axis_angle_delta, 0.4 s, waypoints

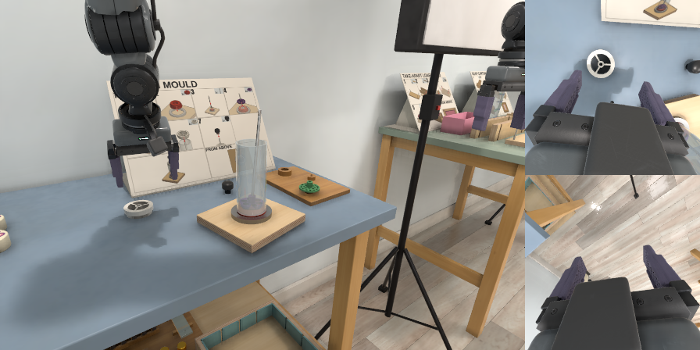R 239 -195 190, 0 0 -100, 0 -100 0, 94. L 286 579 96, 36 7 -93, 22 -98 1, 94. Base. Camera -340 463 320, 92 -18 -35, -19 -98 1

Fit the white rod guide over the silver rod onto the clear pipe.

right position: 0.0 0.0 0.0
left position: 2.7 3.0 -3.9; rotation: 0.04 -0.02 1.00 11.4
base: 0.0 0.0 0.0
